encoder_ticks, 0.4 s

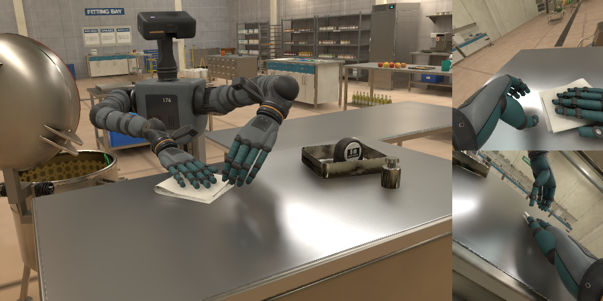R joints 89 -15 -92 55 -119 32 -143, 519 287 1129, 21 33 -92, 59 71 39, 30, tips 55 104 74, 27 144 97, 4 153 102, -18 145 97, -40 123 86. L joints -65 130 57 32 147 -63 -24, 591 414 1222, 12 -37 -92, -99 0 -13, 55, tips 15 -12 125, 21 -82 126, 4 -82 125, -13 -83 122, -28 -84 109. Torso joints 845. Camera 1368 670 1509, -91 -32 -28, -32 95 -4
3058,1882,997,2679,692,2409,422,30,55,104,74,27,144,97,4,153,102,-18,145,97,-40,123,86,1304,3522,2695,2407,3717,1332,1776,55,15,-12,125,21,-82,126,4,-82,125,-13,-83,122,-28,-84,109,845

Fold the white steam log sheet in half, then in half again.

3052,1879,993,2675,684,2403,428,29,56,104,74,27,144,97,4,153,102,-18,145,97,-40,123,86,1301,3526,2696,2402,3719,1330,1774,55,15,-13,124,21,-81,126,4,-82,125,-13,-82,122,-27,-84,109,845
